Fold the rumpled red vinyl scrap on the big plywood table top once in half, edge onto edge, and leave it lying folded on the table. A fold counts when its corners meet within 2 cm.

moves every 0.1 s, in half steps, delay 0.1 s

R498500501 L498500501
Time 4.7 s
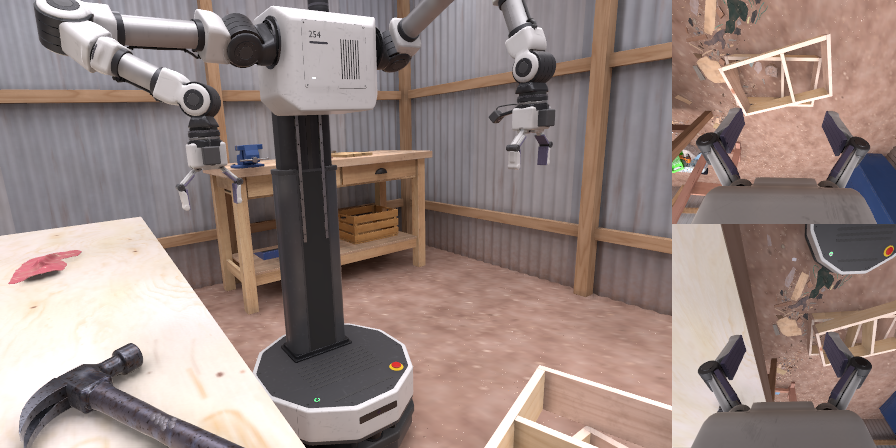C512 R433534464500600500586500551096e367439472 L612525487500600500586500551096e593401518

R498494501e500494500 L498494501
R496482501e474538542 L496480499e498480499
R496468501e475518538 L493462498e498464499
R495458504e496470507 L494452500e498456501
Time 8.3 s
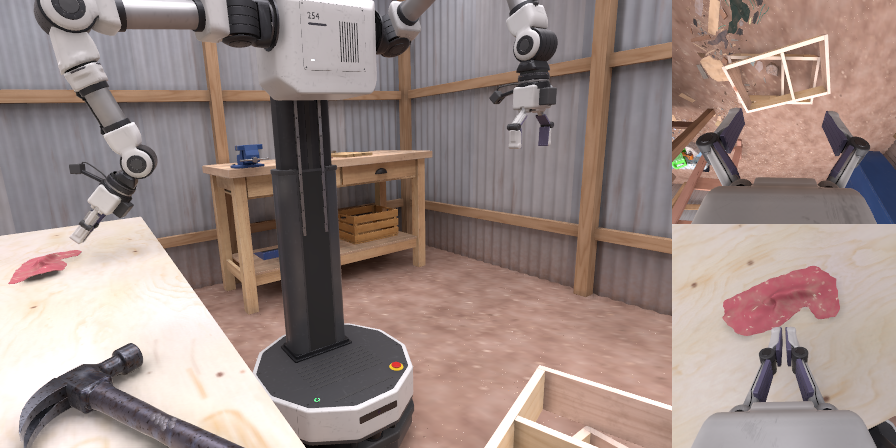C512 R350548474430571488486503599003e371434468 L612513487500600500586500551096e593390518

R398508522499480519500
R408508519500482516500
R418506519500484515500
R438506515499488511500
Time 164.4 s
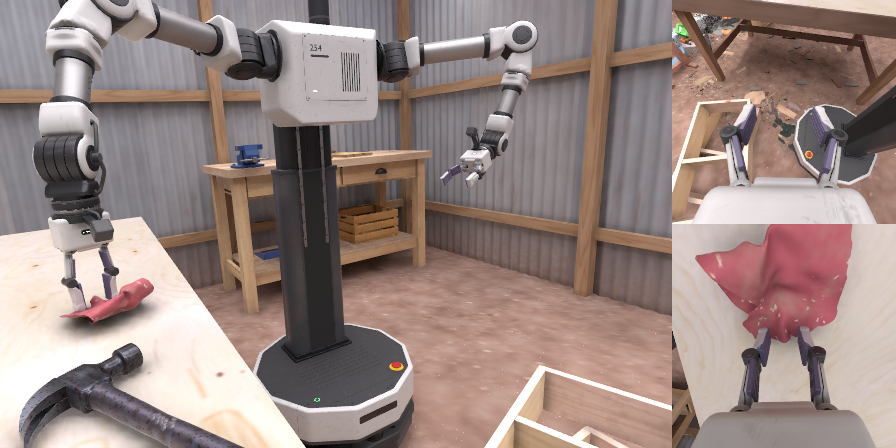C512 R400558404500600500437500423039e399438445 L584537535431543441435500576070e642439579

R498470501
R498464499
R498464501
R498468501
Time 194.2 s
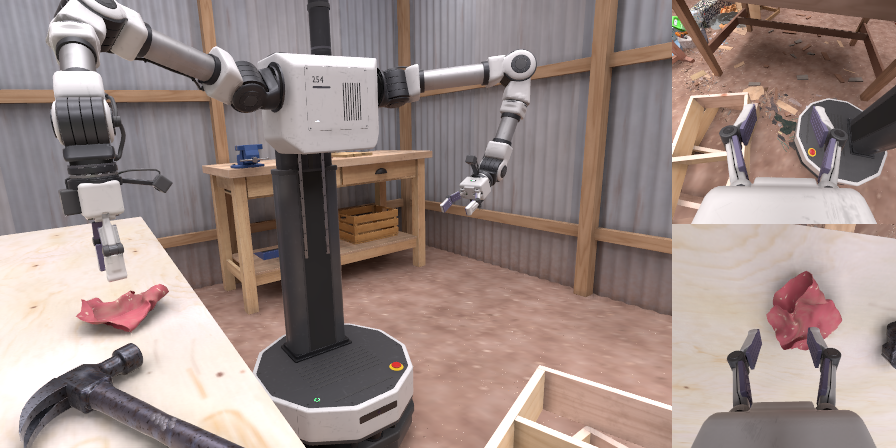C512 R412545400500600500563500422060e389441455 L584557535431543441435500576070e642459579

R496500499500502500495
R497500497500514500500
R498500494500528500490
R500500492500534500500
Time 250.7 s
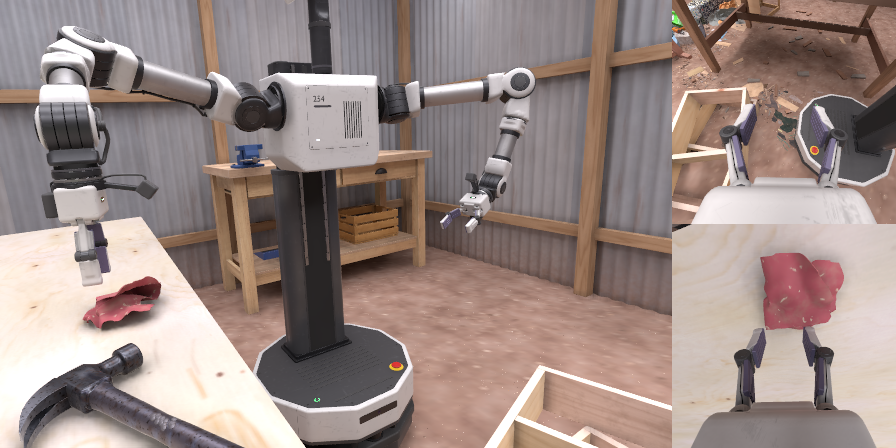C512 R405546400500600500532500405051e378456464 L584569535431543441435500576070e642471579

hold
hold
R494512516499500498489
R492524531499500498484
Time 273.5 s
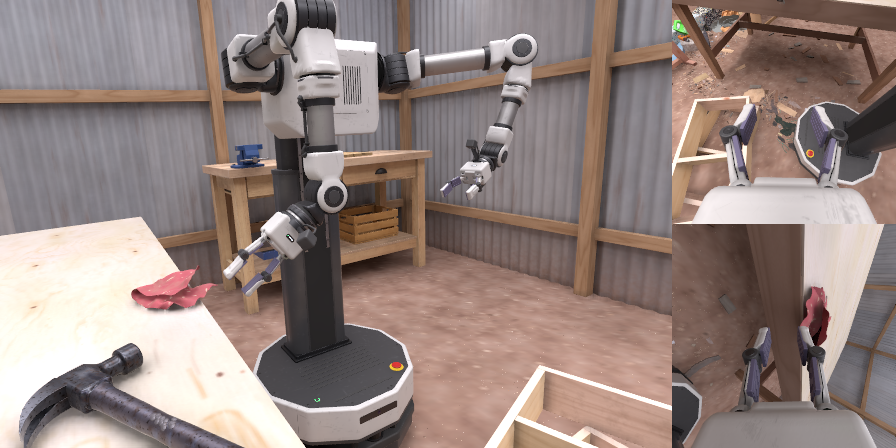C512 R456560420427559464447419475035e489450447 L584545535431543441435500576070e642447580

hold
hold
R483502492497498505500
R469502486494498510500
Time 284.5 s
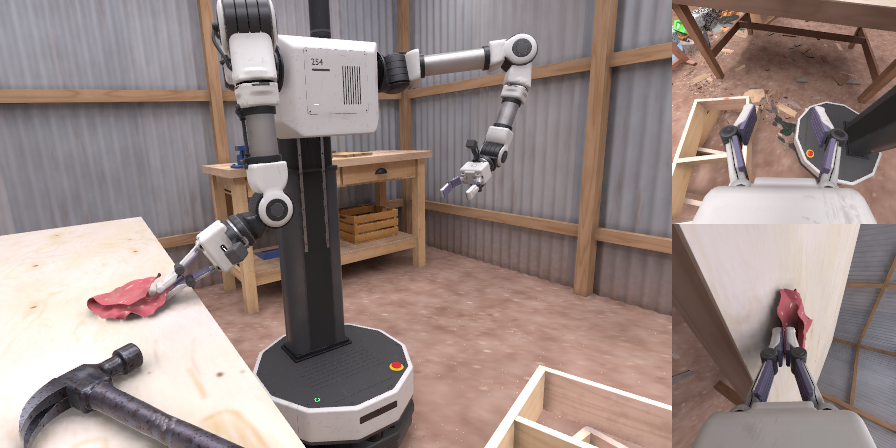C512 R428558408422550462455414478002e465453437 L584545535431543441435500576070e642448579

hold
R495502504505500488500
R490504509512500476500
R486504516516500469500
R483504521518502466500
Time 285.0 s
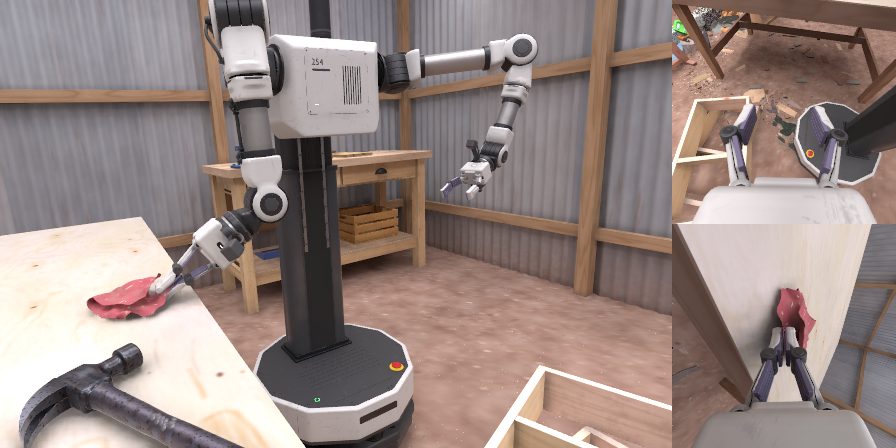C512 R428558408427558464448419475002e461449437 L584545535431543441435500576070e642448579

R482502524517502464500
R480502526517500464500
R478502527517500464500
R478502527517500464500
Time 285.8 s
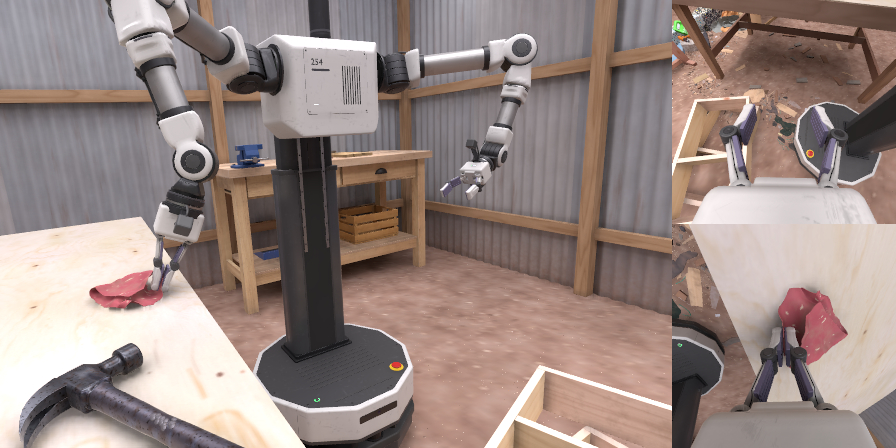C512 R420559419467593484416464459002e416434441 L584545535431543441435500576070e642448579

R487506506518502466500
R490506503517500464500
R490508501517500464500
R489510499519500466500
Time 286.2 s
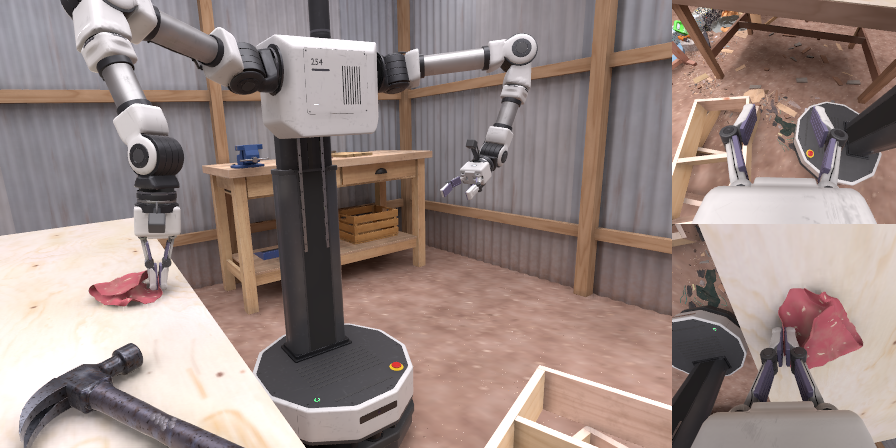C512 R419559420492600496410491457002e396436449 L584545535431543441435500576070e642448579

R491508498519500466500
R491508498518500466500
R491510498518500466500
R492510500516500467500
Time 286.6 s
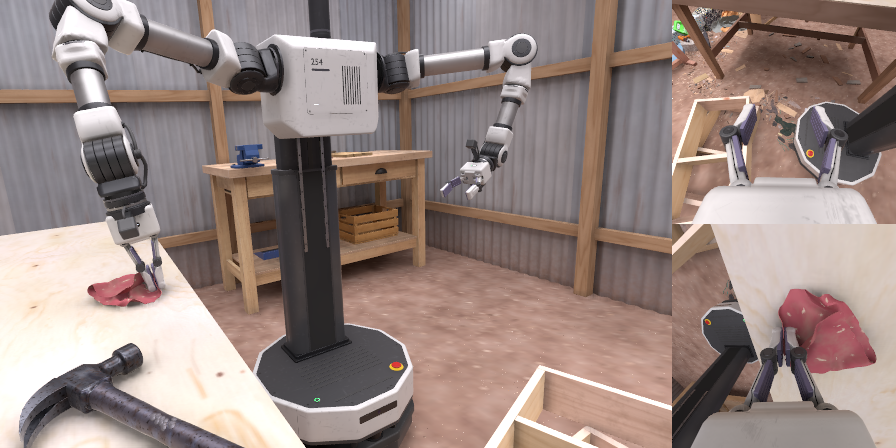C512 R417559420518598509412520457002e388441453 L584545535431543441435500576070e642448579

R496508499511500478500
hold
R498508501502500499500
hold
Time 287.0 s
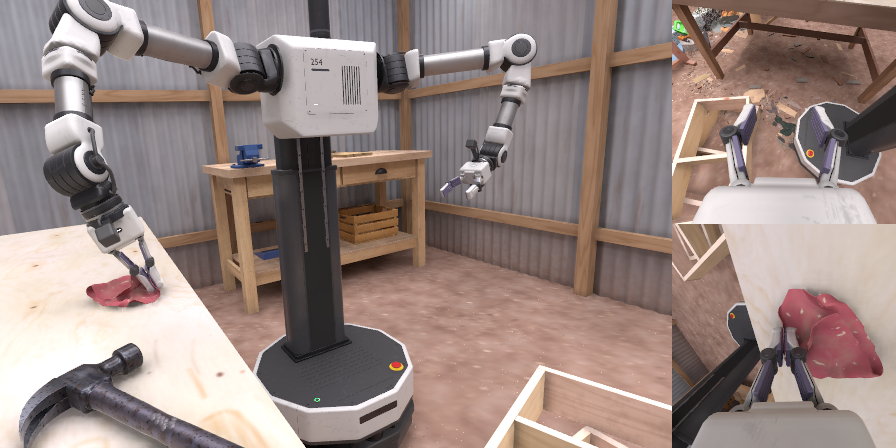C512 R417559419533593516416537459002e388444453 L584545535431543441435500576070e642448579

hold
R501504504496500516500
R504498505490500530500
R505496505485500535500
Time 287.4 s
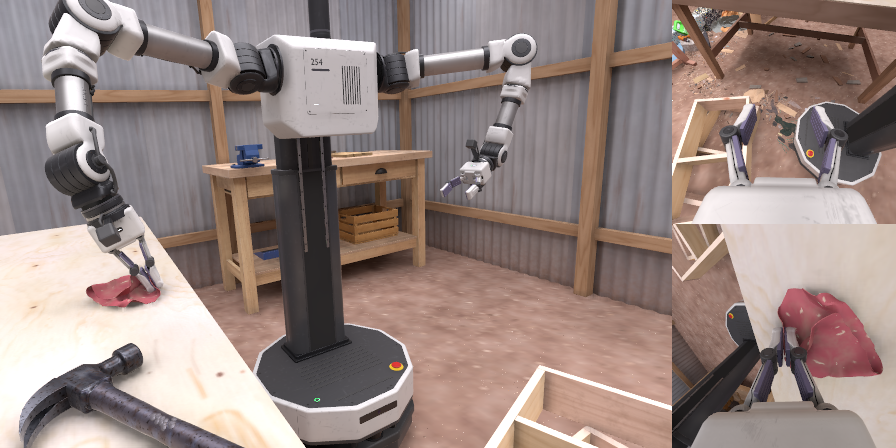C512 R417558419530594515415533459002e387443454 L584545535431543441435500576070e642448579

R505496503483500536500
R504496501483500536500
R502496501483500536500
R502496501483500536500
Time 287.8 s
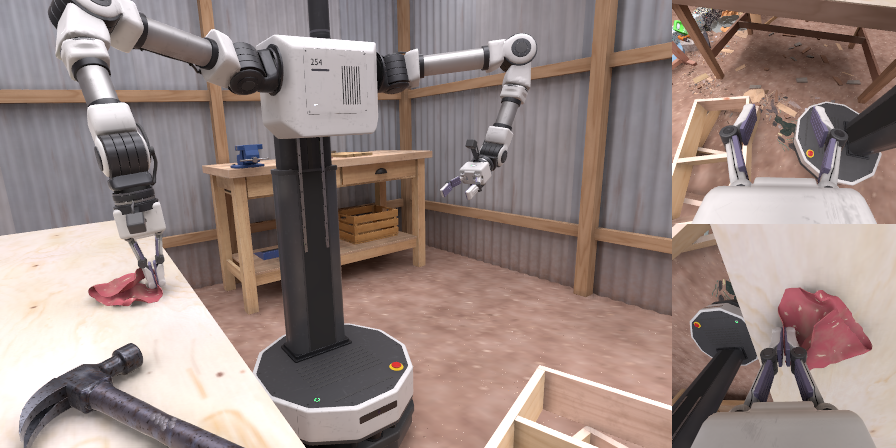C512 R418557420504600503410505457002e389438453 L584545535431543441435500576070e642448579

R502496501484500533500
R503498503482500534500
R502498501482500534500
R504498501482502534500
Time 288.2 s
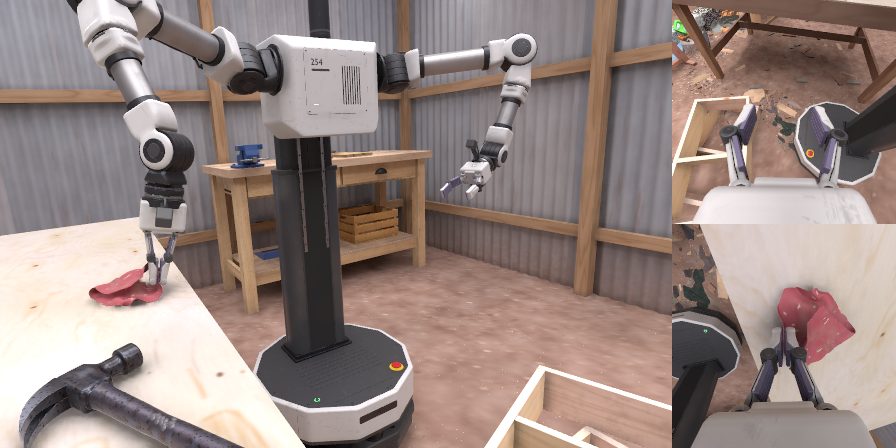C512 R419557421478597490413476458002e403433446 L584545535431543441435500576070e642448579

R502500501482502534500
R502502501483500536500
R501502502486500533500
R501502502491500519500
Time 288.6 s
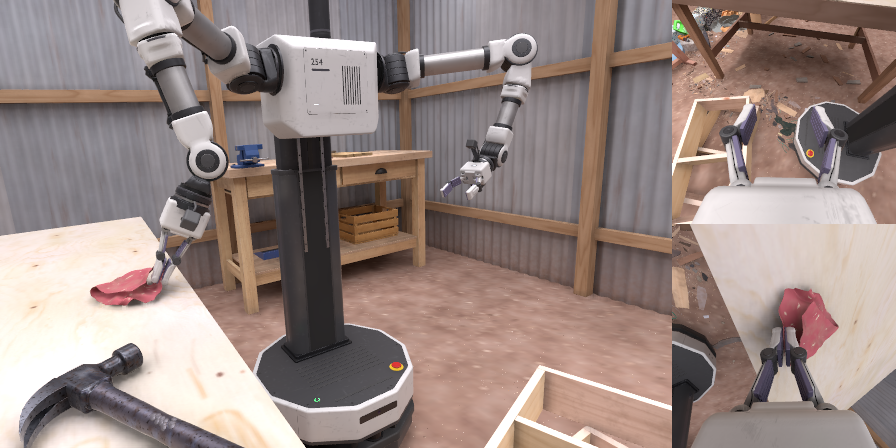C512 R420556421454586478422449463002e425434439 L584545535431543441435500576070e642448579

hold
hold
R496500501500500500500
hold
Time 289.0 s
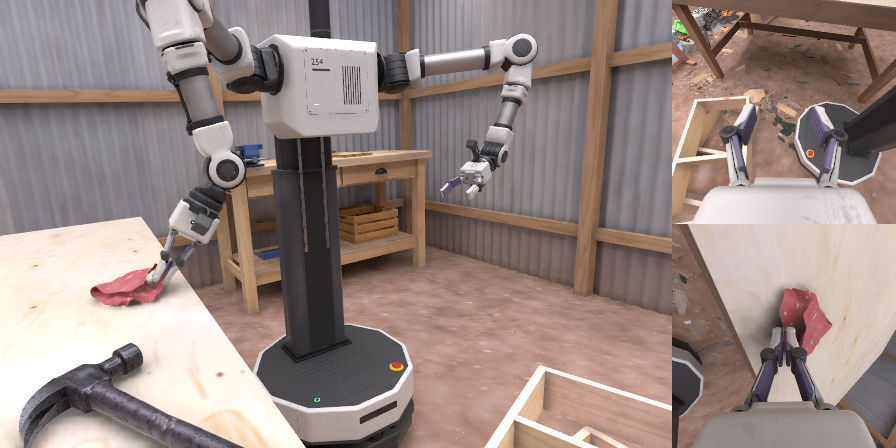C512 R421557421447581475427441465001e433436437 L584545535431543441435500576070e642448579

R499500502500500500510
R501502502499500502508
R503504503498500507500
R508498506495500512500
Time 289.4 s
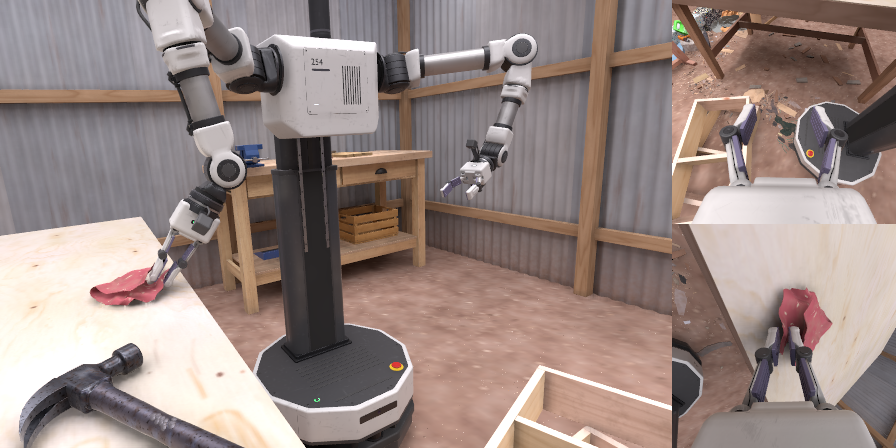C512 R421557421446580474428440465012e434436437 L584545535431543441435500576070e642448579

R515488508492500515503
R517484510492500517500
R518484512492500517503
R520482511494500514500
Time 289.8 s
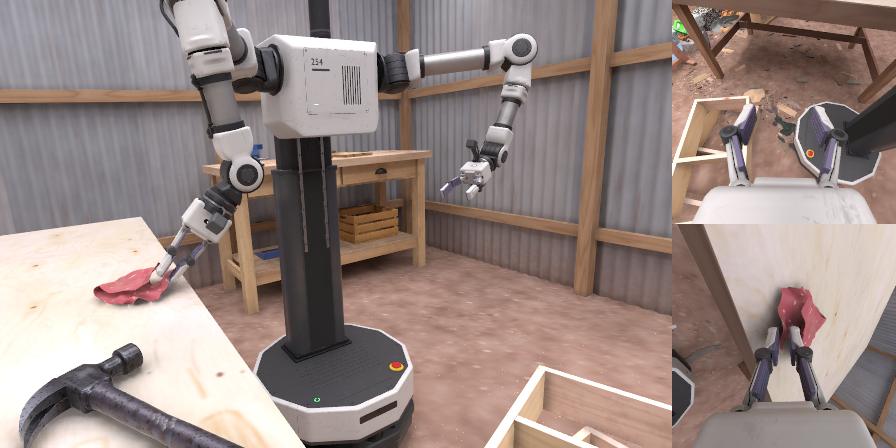C512 R424555423438573470434431468012e446438436 L584545535431543441435500576070e642448579

R522482513495500512505
R527482515496500509500
R530482517498500507515
R525486514
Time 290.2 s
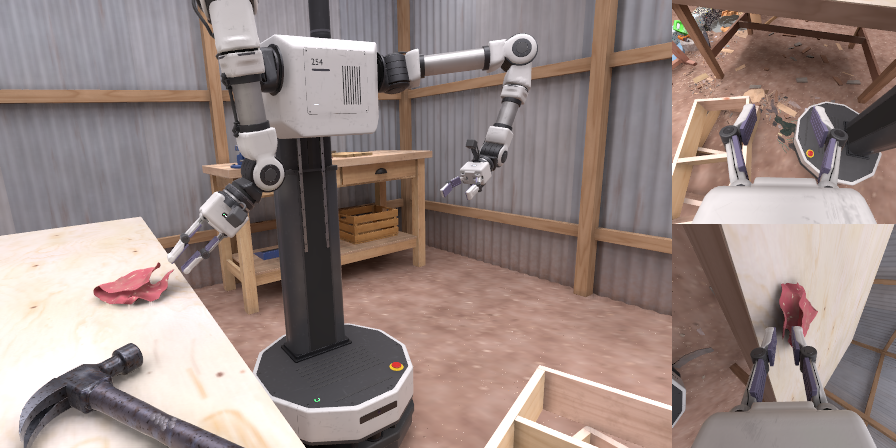C512 R430551426432565467441424471020e460437438 L584545535431543441435500576070e642448579

R517492510500500500529
R510498506
R503500503500500500518
hold
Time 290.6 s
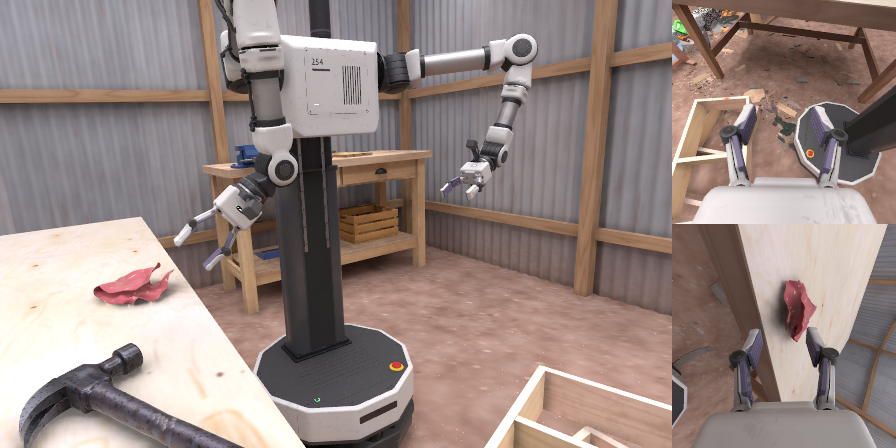C512 R434548428431564467443423472060e467436440 L584545535431543441435500576070e642448579

R498500501
hold
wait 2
R498498501503502489500
R496494499507504479496
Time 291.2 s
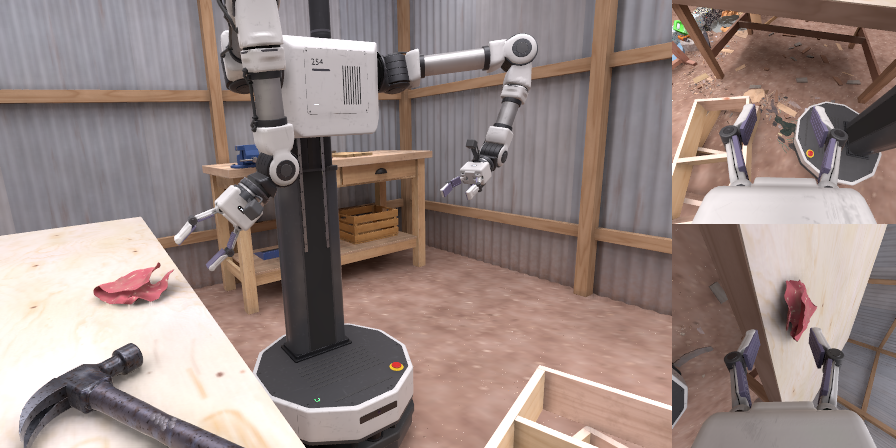C512 R435548428431564467443423472064e467436440 L584545535431543441435500576070e642448579

R484490496511506474500
R476488494514508469494
R469486494514508467500
R464486491514506467497
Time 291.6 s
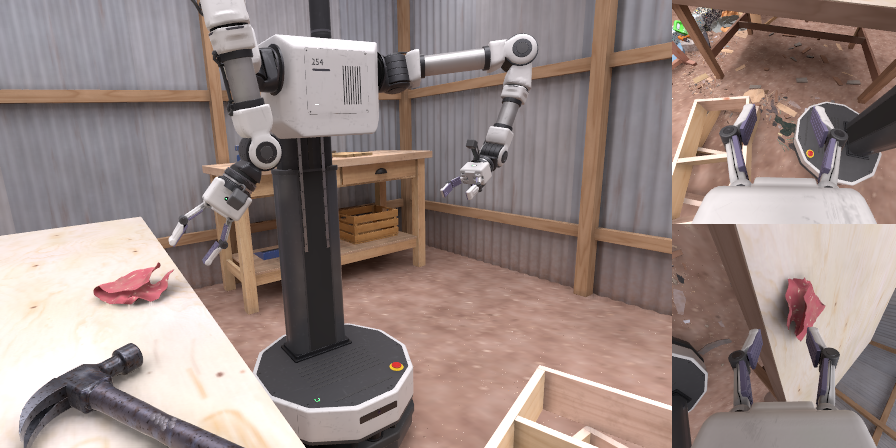C512 R432546427443578475428437469056e449427439 L584545535431543441435500576070e642448579

R462490490513506465500
R462494490513508465500
R467502493511508466500
R471512493512506468500
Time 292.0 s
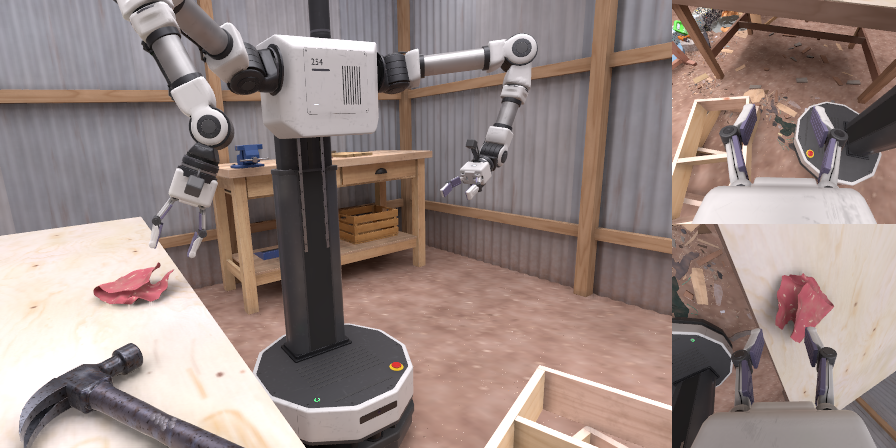C512 R425544425464592487413462468053e412424445 L584545535431543441435500576070e642448579

R479516493512506468500
R488516495511506466500
R491512496509508466500
R493508498508508469500
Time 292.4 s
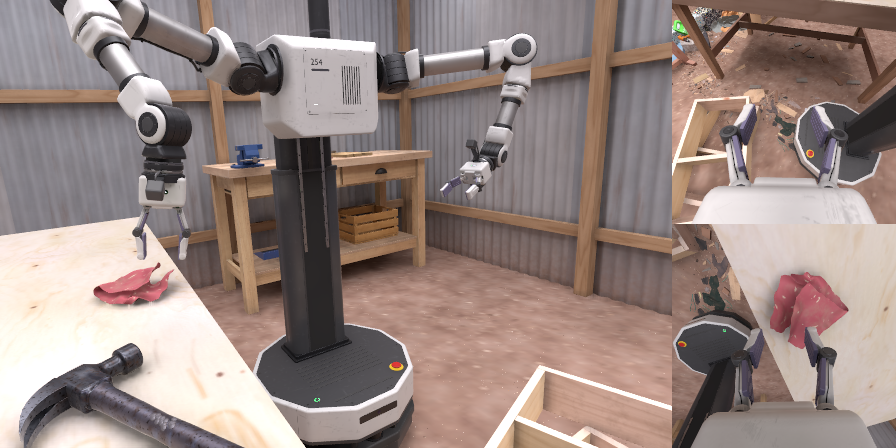C512 R421547424489599497405488470053e387433456 L584545535431543441435500576070e642448579

R496516499505504480500
R498528501502500493500
R500532500
R500530500
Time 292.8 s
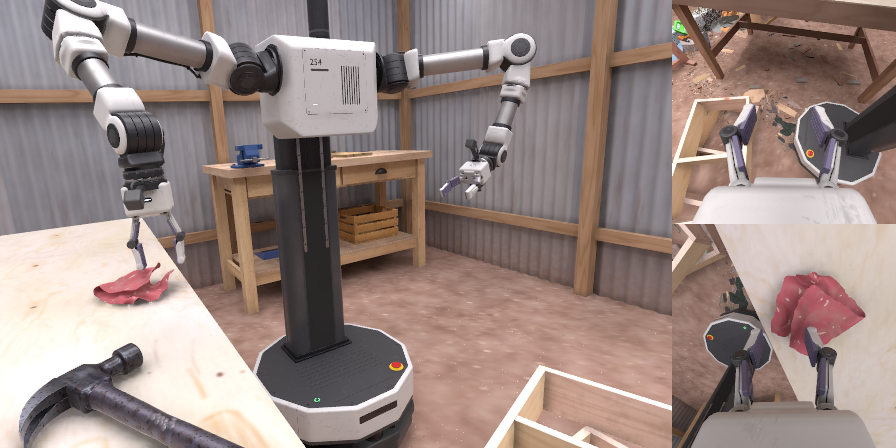C512 R420550424504600501404504473053e380439460 L584545535431543441435500576070e642448579

R498528499
R496526499
R496522501
R498516501
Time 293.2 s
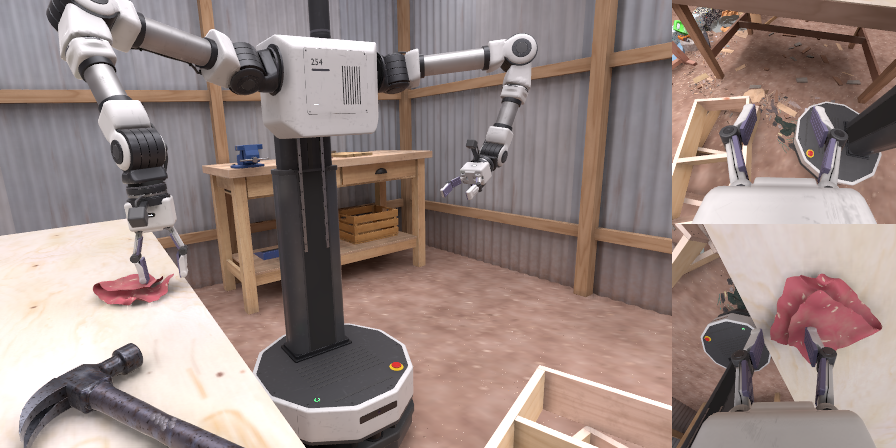C512 R420557423503600501404504473053e387438455 L584545535431543441435500576070e642448579

R498512501
R498508501
hold
hold
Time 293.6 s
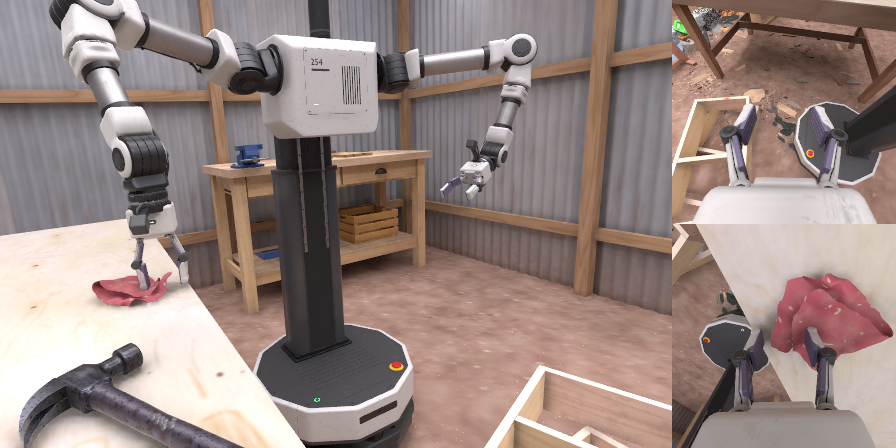C512 R420559423503600501404504473053e389438453 L584545535431543441435500576070e642448579

R493498498503500489500
R491496496506500478496
R487494497507500471500
R487494497507500471491
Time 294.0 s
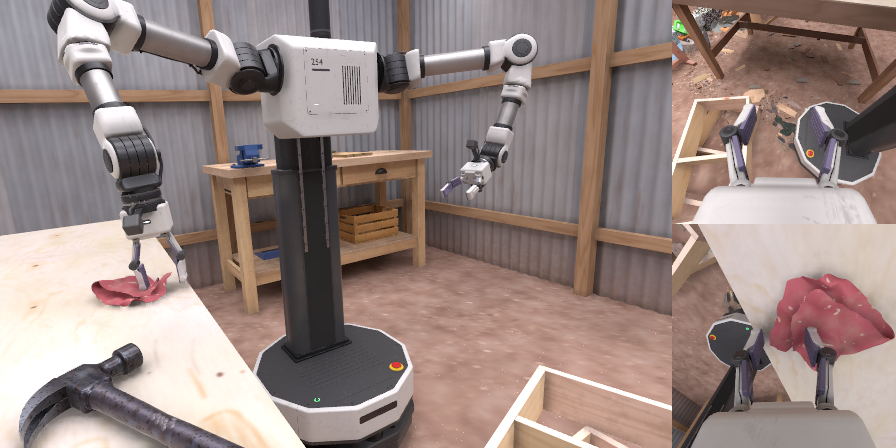C512 R419558423511599503404512473053e385440456 L584546535431543441435500576070e642448579

R489496497507500473500
R489498497508500475486
R487498497506500478500
R487500497505500480490
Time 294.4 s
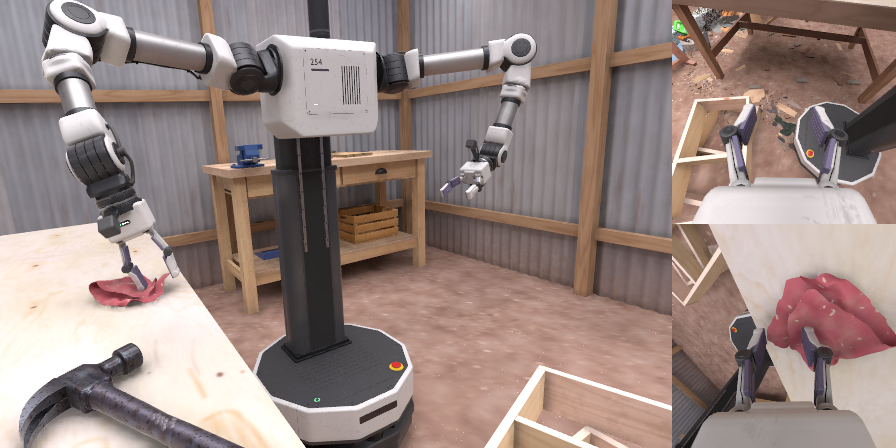C512 R417557422530595508408531475040e376446462 L584545535431543441435500576070e642448579

R487500497505500482500
R489502497505500486495
R491504496
R493504498
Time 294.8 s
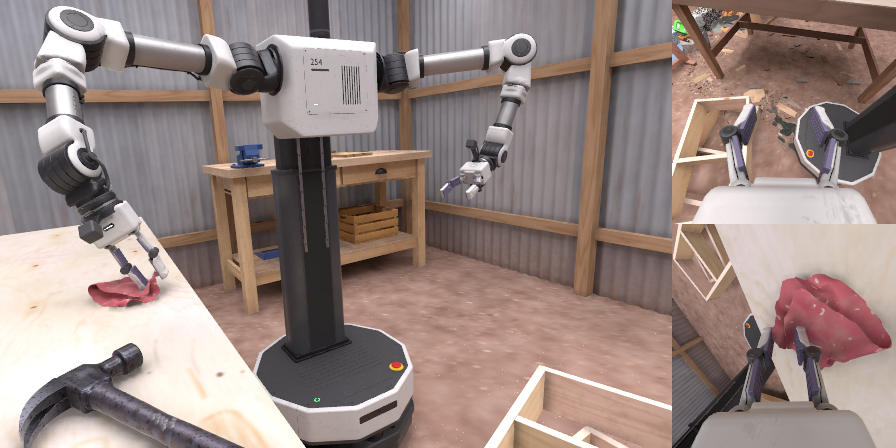C512 R415557422542590512413543476025e375448463 L584545535431543441435500576070e642448579

hold
hold
R498502499500500500494
hold
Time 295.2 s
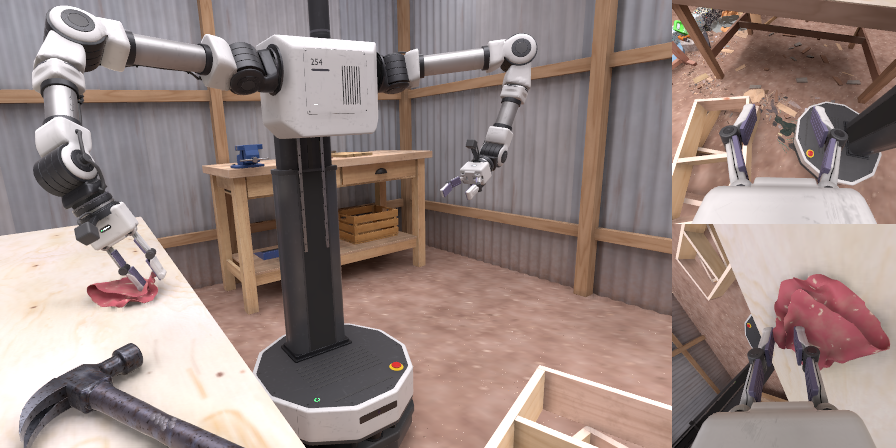C512 R414557422542590512413544476025e376448462 L584545535431543441435500576070e642448579

R498502501
hold
hold
R503502503499498504500
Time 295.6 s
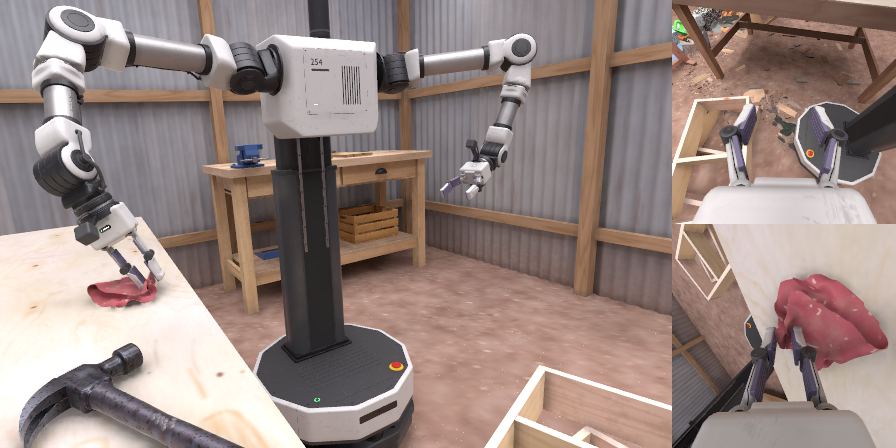C512 R414557422542590512413544476019e376448463 L584545535431543441435500576070e642448579

R507502504497498511509
R514502505493500521500
R516504504492500529518
R518508503490500532500
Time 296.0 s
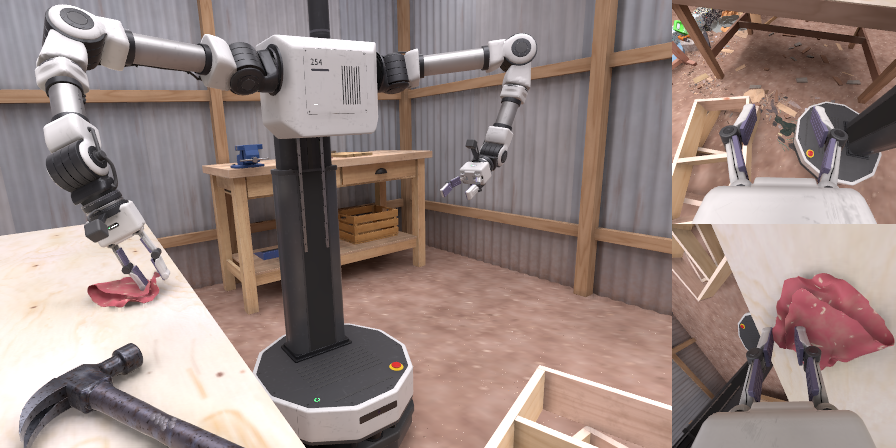C512 R416557422534594510410535474029e375447463 L584545535431543441435500576070e642448579

R518510505491500534513
R514500505492500531500
R509490504493500527506
R502474501495500518500
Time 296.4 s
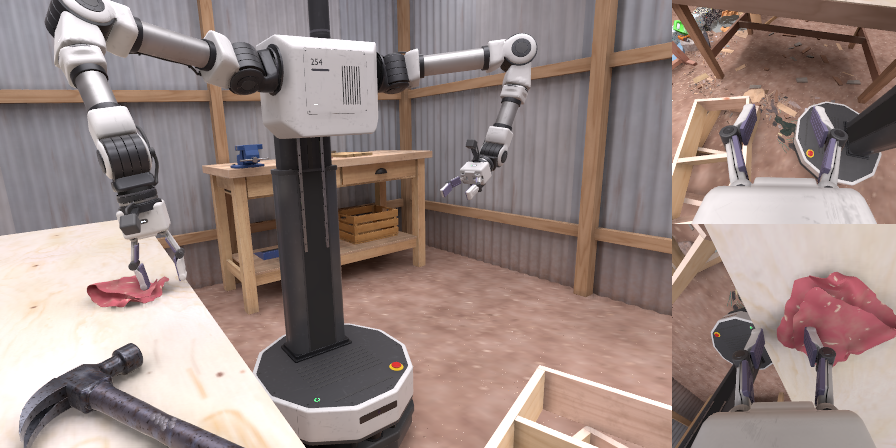C512 R420558423510599503404511472052e385440456 L584546535431543441435500576070e642448579

R500464500495500512500
R501460502497500511500
R505462503496500516500
R509470504494500522500
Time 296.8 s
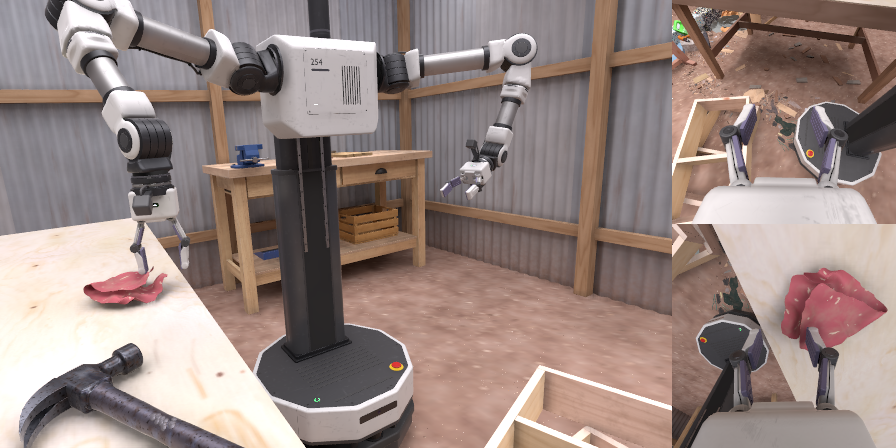C512 R421551424498600499404498472056e384436457 L584545535431543441435500576070e642448579

R511480503494500524500
R509490504494500524500
R507496504496500522500
R502500501497500511500
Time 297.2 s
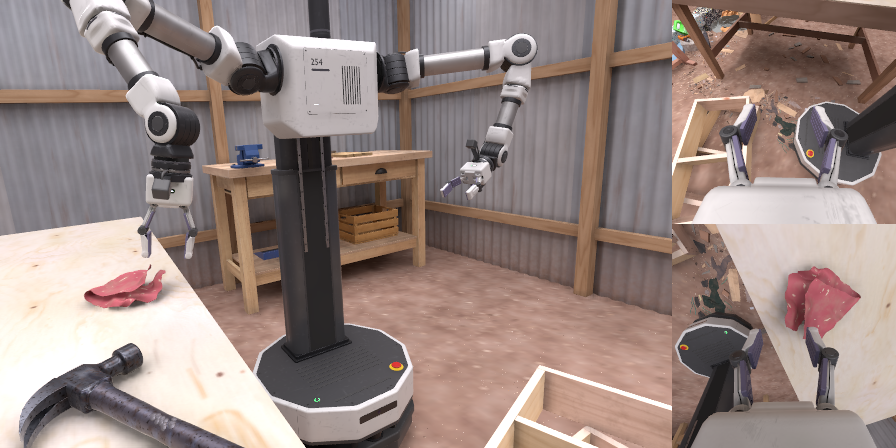C512 R424546424481598494406480473056e396428451 L584546535431543441435500576070e642448579

R498502501499500502500
R496500501
hold
hold
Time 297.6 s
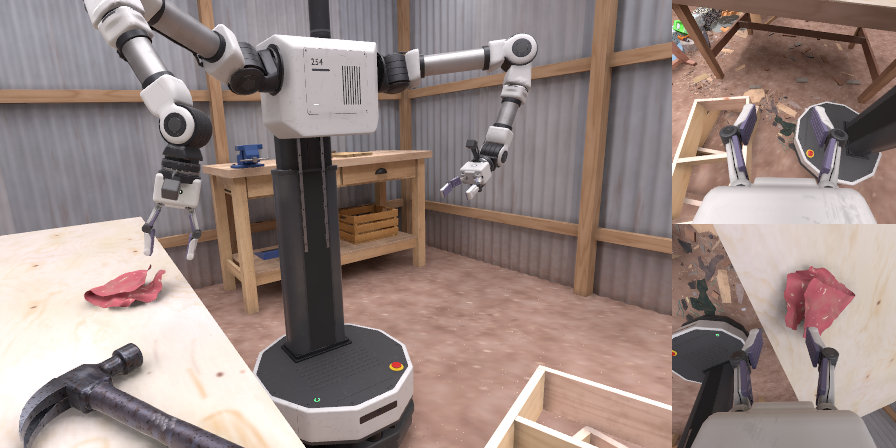C512 R424546424476597493407475473056e402427449 L584545535431543441435500576070e642448579

hold
R502502501497502511500
R507502504495502520493
R514502505493500527500
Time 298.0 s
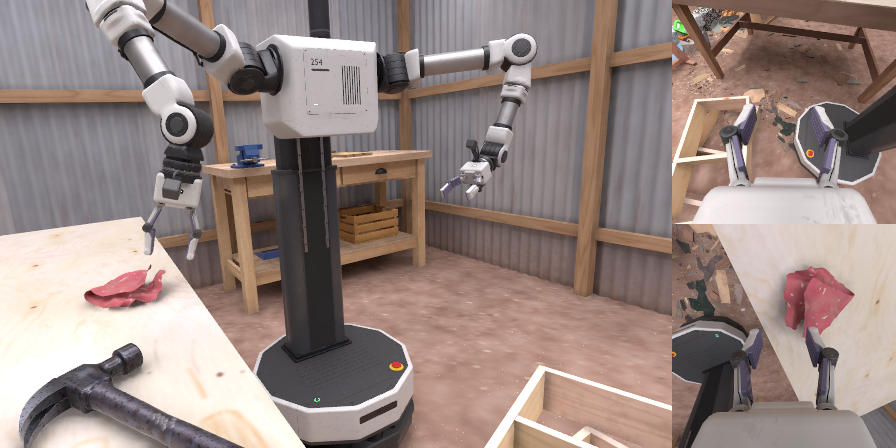C512 R424546424473596492408471474056e406426447 L584545535431543441435500576070e642448579

R516504506490498532485
R516506506489498534500
R514508505491498534490
R509510504491498534500
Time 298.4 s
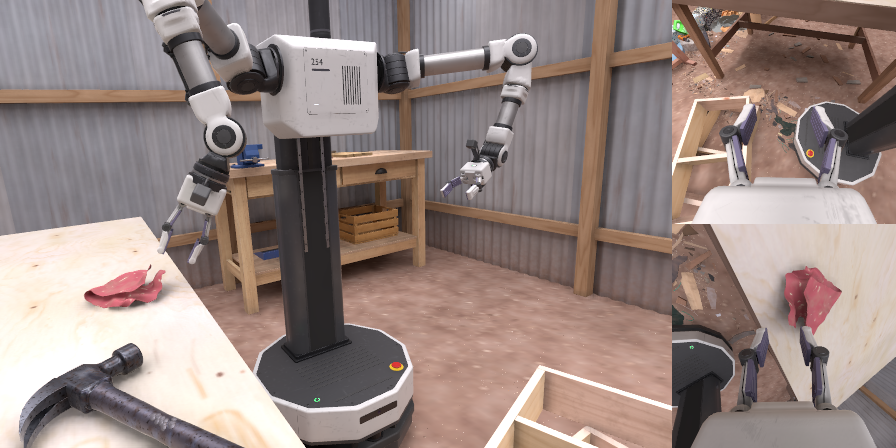C512 R428547426451586486417449476041e433425440 L584546535431543441435500576070e642448579

R507512504489498534492
R505512503489498534500
R502512501489498534495
R500514500491498534500
